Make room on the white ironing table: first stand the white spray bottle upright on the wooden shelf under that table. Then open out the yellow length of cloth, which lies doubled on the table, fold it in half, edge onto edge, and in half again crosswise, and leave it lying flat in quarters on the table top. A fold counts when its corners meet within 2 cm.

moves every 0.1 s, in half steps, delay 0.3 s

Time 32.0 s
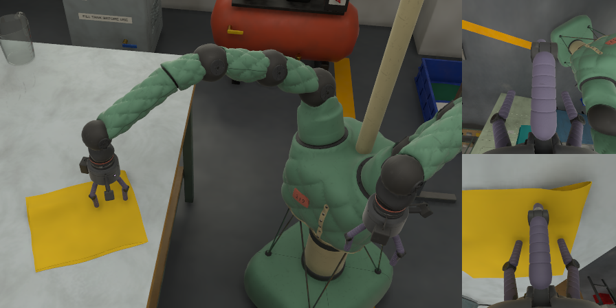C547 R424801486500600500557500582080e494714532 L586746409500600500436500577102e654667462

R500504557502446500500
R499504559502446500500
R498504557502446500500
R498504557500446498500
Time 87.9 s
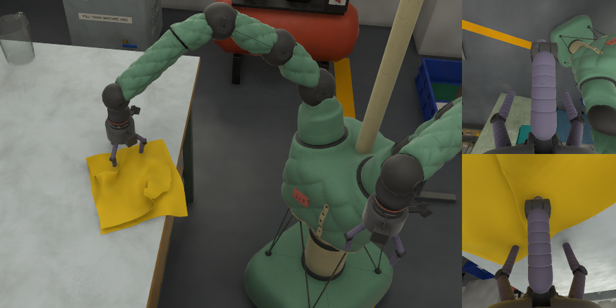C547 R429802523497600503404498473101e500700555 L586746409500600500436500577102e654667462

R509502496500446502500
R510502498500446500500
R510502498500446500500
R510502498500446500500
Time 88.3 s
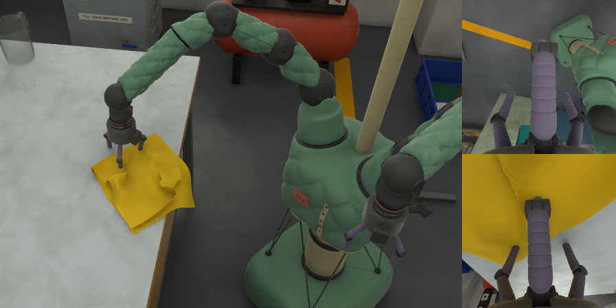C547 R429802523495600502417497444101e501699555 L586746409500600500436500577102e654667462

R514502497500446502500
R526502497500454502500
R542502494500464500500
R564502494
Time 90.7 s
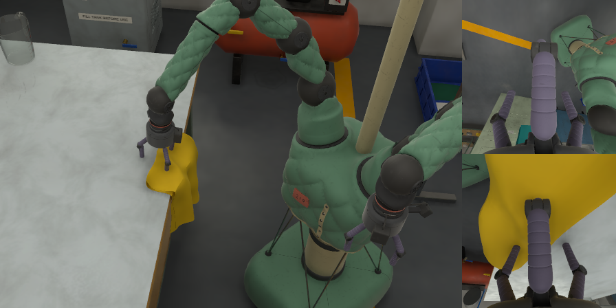C547 R457802520494600500442497419101e515686560 L586746409500600500436500577102e654667462

hold
hold
hold
hold
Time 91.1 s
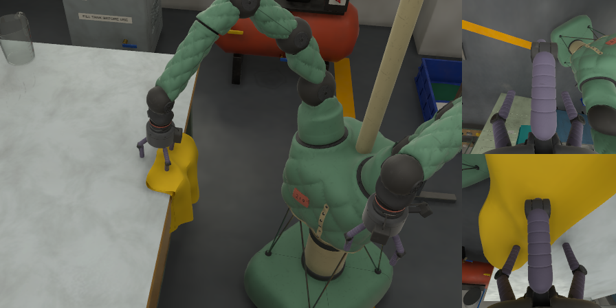C547 R457802520494600500442497419101e515686560 L586746409500600500436500577102e654667462

hold
hold
hold
hold
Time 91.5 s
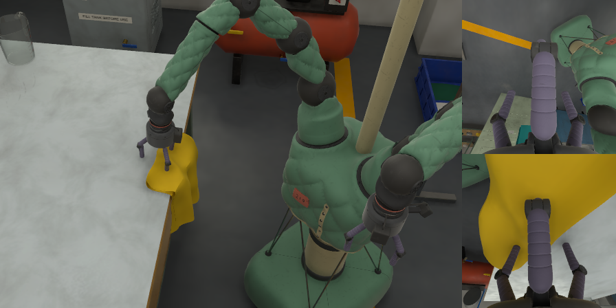C547 R457802520494600500442497419101e515686560 L586746409500600500436500577102e654667462

hold
hold
hold
hold
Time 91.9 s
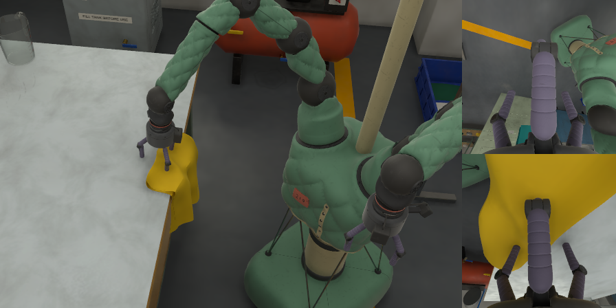C547 R457802520494600500442497419101e515686560 L586746409500600500436500577102e654667462

R478502504
R452502507
R426502508500500500500
R414502510
R410502510
R410502510
R411502512
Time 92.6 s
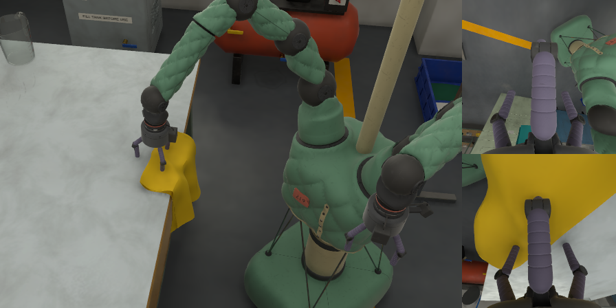C547 R450802520495600500442497419102e510689559 L586746409500600500436500577102e654667462

R411502512
R410502510
R410502510
R410502510
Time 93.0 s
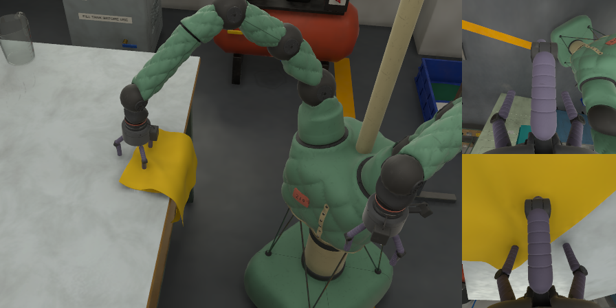C547 R436802522496600501442498419102e504696556 L586746409500600500436500577102e654667462

R410502510
R410504510
R412504510
R413504512
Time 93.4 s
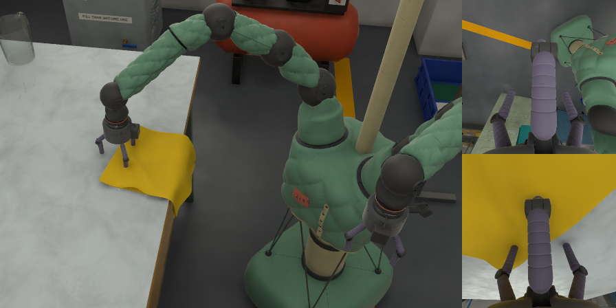C547 R421802523496600501442498419102e497704554 L586746409500600500436500577102e654667462

R410504510
R410504510
R414504510
R438504507
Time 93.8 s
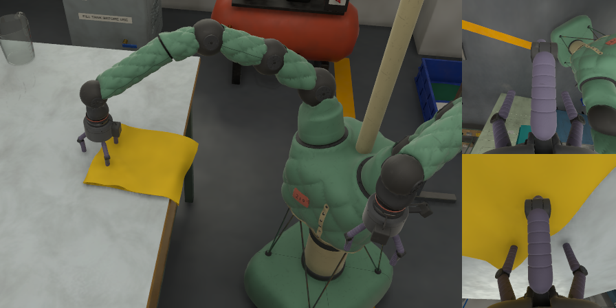C547 R409802524496600501441499419102e489716550 L586746409500600500436500577102e654667462

R466500504
R500474500
R526442497
R558416493
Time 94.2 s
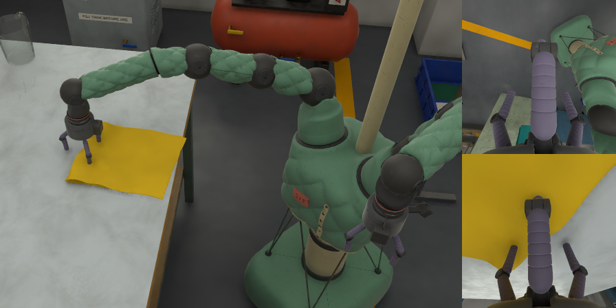C547 R397802526496600501441498419102e484732545 L586746409500600500436500577102e654667462

R588406492
R610414490
R616422489
R592444491
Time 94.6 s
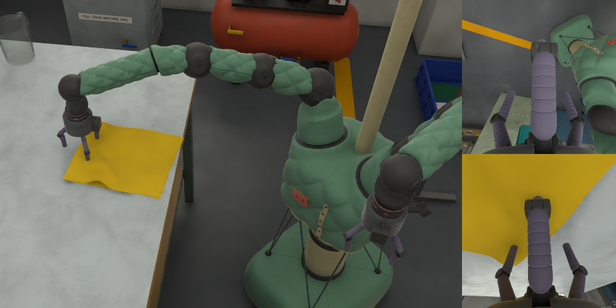C547 R402793525495600501442497419102e489717549 L586746409500600500436500577102e654667462

hold
R526486497
hold
hold
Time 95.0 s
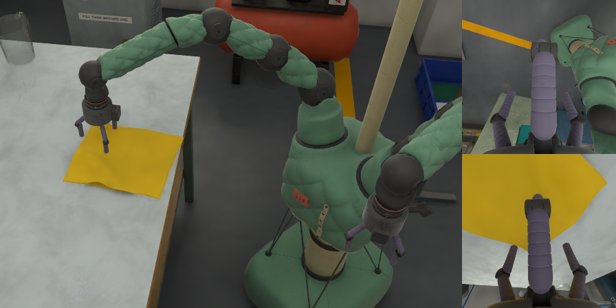C547 R416784524494600500442497419102e500699554 L586746409500600500436500577102e654667462

hold
R502494502
hold
hold
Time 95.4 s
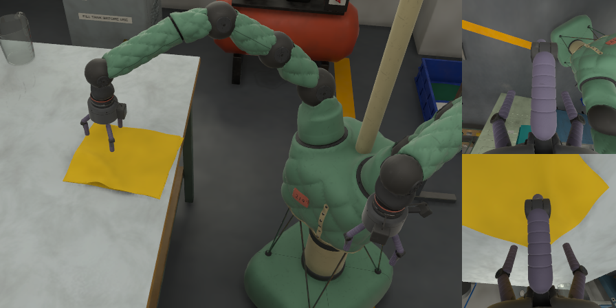C547 R418783523495600500442497419102e500699554 L586746409500600500436500577102e654667462

R500494500
hold
hold
hold
R525530493500500498500
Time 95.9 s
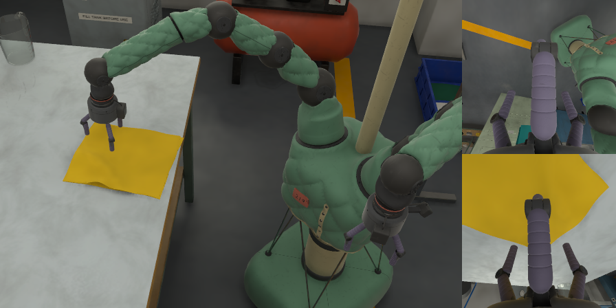C547 R418783524495600500442497419102e500699554 L586746409500600500436500577102e654667462

R550564485499500494500
R569592477499500492500
R571596475499500492500
R554582482499500494500
R531560490
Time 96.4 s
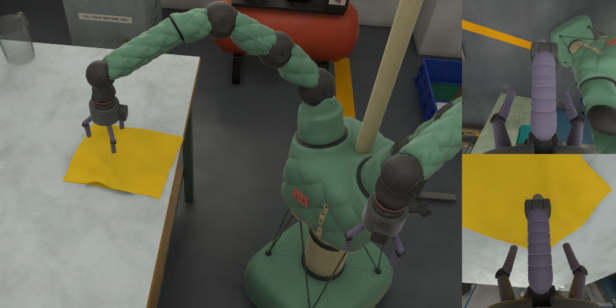C547 R421788522496600500442498419102e500699554 L586746409500600500436500577102e654667462

R514536497
R506516501500502498500
R505504507500516500500
R506500513500530500500
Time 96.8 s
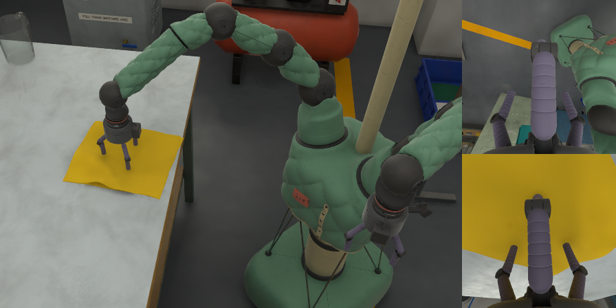C547 R429802519500600500442500419102e500701554 L586746409500600500436500577102e654667462

R506500519500542500500
R506500523498546500500
R506500523500550500500
R509500525500550500500
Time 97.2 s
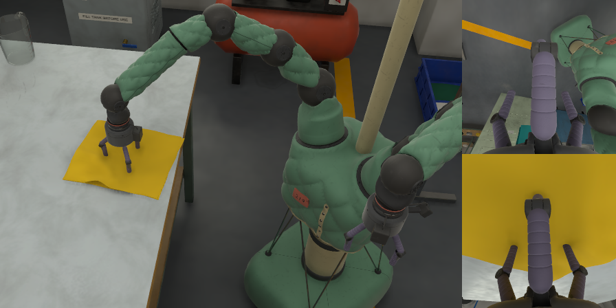C547 R430802520500600500435500424102e500700554 L586746409500600500436500577102e654667462

R508500523500552500500
R509500525500550500500
R509500525500550500500
R509500525500550500500
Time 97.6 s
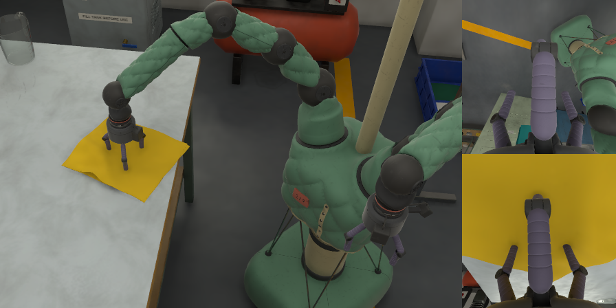C547 R430802524499600500416499446102e501699556 L586746409500600500436500577102e654667462

R507500525500552500500
R506500523500552500500
R506500523500552500500
R508500523500550500500
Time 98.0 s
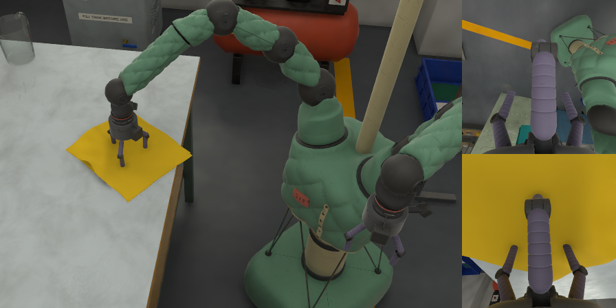C547 R431802528499600500404499470102e502698558 L586746409500600500436500577102e654667462

R509500525500550500500
R509500525500550500500
R509500525500552500500
R508500523500552500500
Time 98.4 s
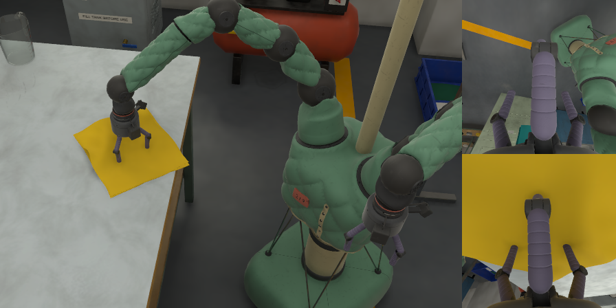C547 R432802531499600500400499497102e503698560 L586746409500600500436500577102e654667462

R514500522500550500500
R520500519500550500500
R535500512500546500500
R550500505500542500500
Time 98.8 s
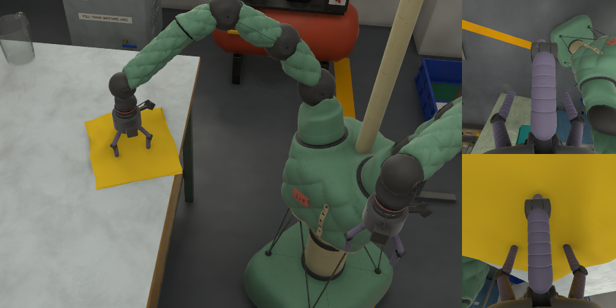C547 R433802534499600500403499524102e504697562 L586746409500600500436500577102e654667462

R565500500500538500500e527466511
R572500495500534500500
R558500495500524498500
hold
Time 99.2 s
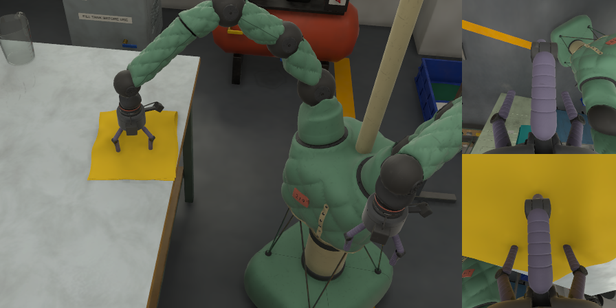C547 R439802536499600500411499546102e507693564 L586746409500600500436500577102e654667462

hold
hold
R504500501500502500500
hold
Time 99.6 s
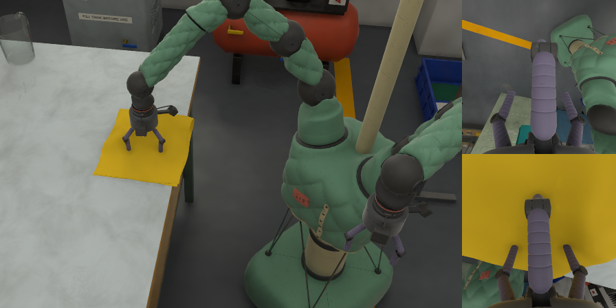C547 R445802535499600501416499554102e510690565 L586746409500600500436500577102e654667462

hold
hold
hold
hold
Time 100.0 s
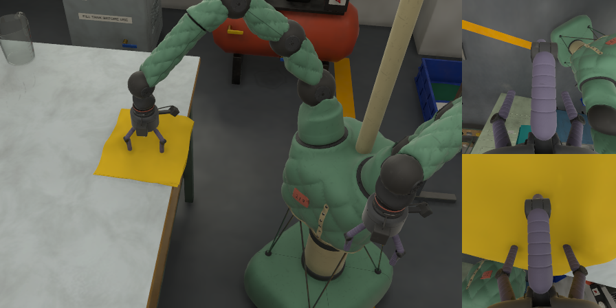C547 R445802535499600501417499555102e510690565 L586746409500600500436500577102e654667462

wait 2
R500500500500494500500
R498500500500488500500
hold
R500494500500492500497
R506462499500494502500
R515428495501494508490
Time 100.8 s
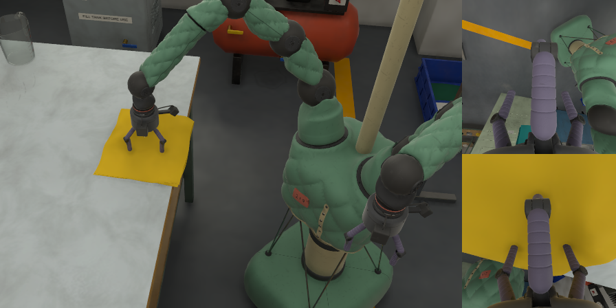C547 R445802535499600500415499552102e510690565 L586746409500600500436500577102e654667462

R538416485505488517488
R560430475509480529482
R581452465513474536500
R586462462514472540488
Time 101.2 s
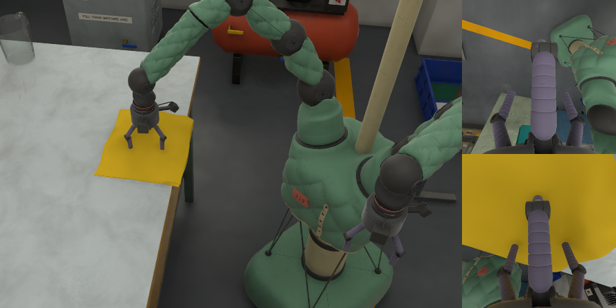C547 R448794534494600502412494548088e515685566 L586746409500600500436500577102e654667462

R590464459514470540500
R590464459512470541487
R592464459512470541500
R592466461512470541487
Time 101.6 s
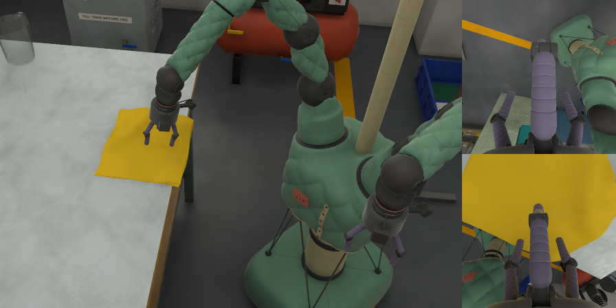C547 R461788528473596507410472533069e530676568 L586746409500600500436500577102e654667462

R590466459514470540500
R585466462513472538500
R562474472509480529500
hold
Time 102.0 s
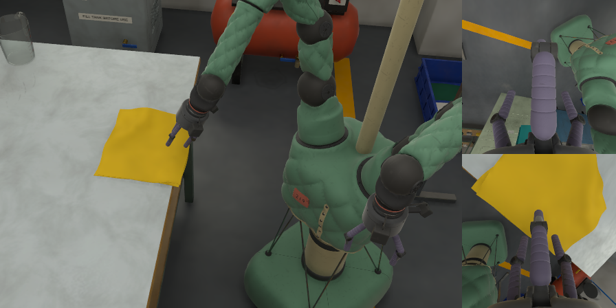C547 R475783522451587507414451516051e543673571 L586746409500600500436500577102e653667462

hold
hold
hold
hold
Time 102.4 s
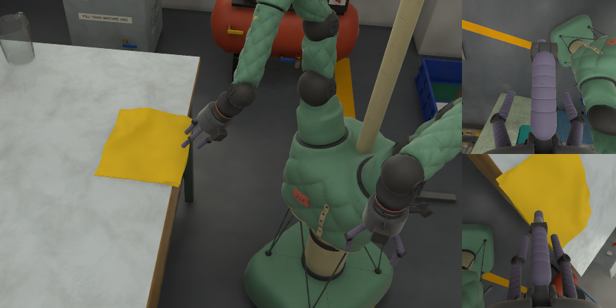C547 R481780519442582506419442509051e548673573 L586746409500600500436500577102e653667461

hold
hold
hold
R502500502
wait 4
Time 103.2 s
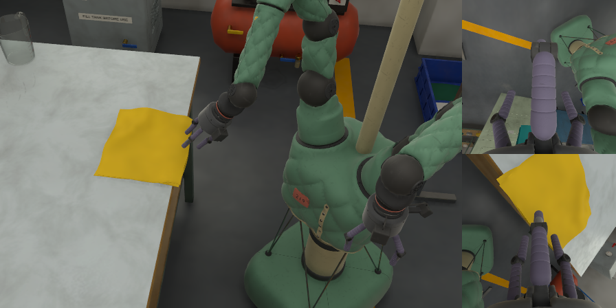C547 R481780519443582506419442509051e548673573 L586746409500600500436500577102e653667462

R506520501503500516500
R510542500503500530500
R516562499506498544500
R518568497505498548500
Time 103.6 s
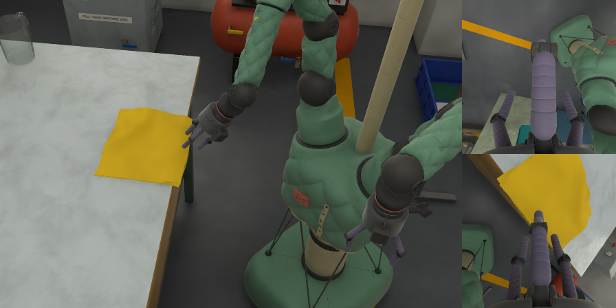C547 R481781519442581506420441509051e548673573 L586746409500600500436500577102e653667462

R515566495503498550500
R509562494503498550500
R491552498501498538500
R470540502501498526500
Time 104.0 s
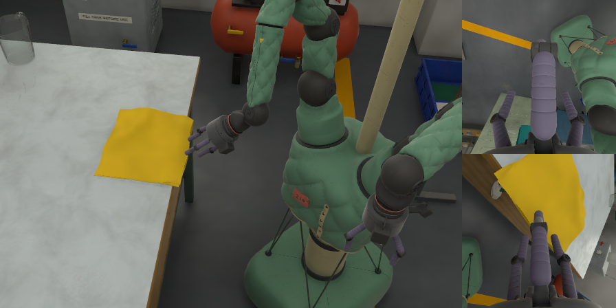C547 R483793519422562509438422506051e542680563 L586746409500600500436500577102e653667462

R450528505
R441520509499500508500
R453512509
hold
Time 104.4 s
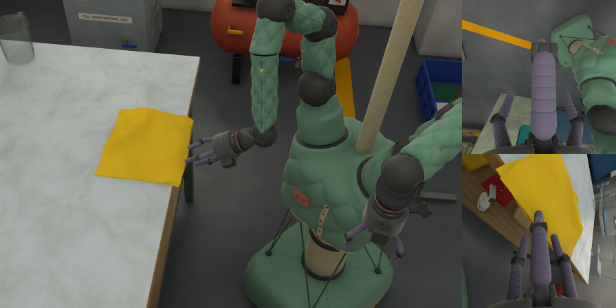C547 R480799519414551509449414505051e535690553 L586746409500600500436500577102e653667462

hold
R498498502500500500460
R500498500500500500460
R500498500500500500460
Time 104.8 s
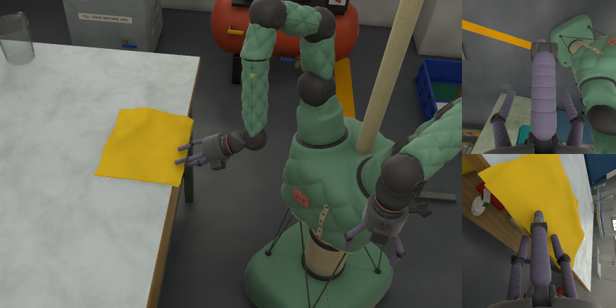C547 R474801520414549509451413505051e531692553 L586746409500600500436500577102e654667462

hold
R500496502500500500460
R500496502500500500490
R500496502500500500491
R500500502500500500494
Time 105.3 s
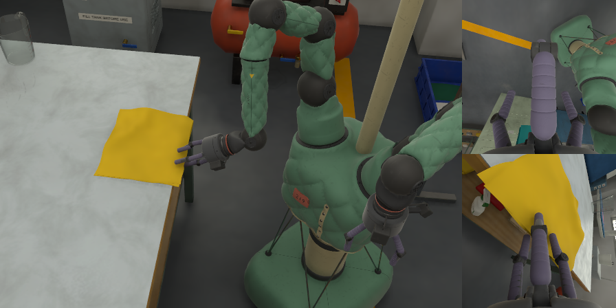C547 R474801520414550509451413505027e531693553 L586746409500600500436500577102e653667462

hold
R500498502
hold
hold
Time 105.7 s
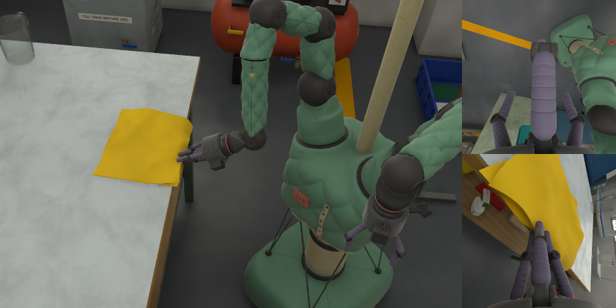C547 R474801520414549509451413505026e531693553 L586746409500600500436500577102e653667462

hold
hold
hold
hold
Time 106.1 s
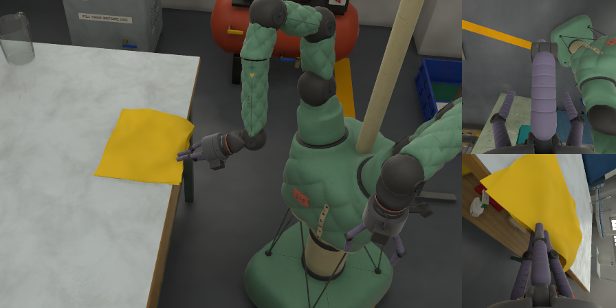C547 R473800520413548509452413505008e531692553 L586746409500600500436500577102e653667462

hold
hold
hold
R494480503497500484500
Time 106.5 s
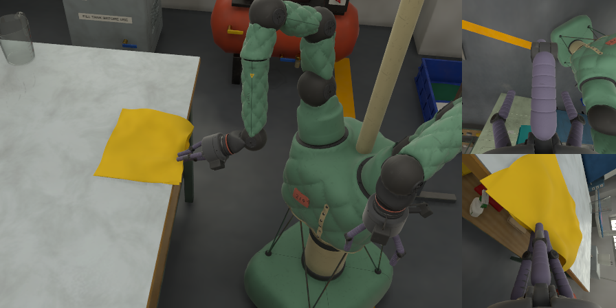C547 R473800520413548509452412505008e531692553 L586746409500600500436500577102e653667461

R484456503497500472500
R476434504495500462500
R472426505495500460500
R468426504494500458500
R466434504494500454500
R462440503493498452500
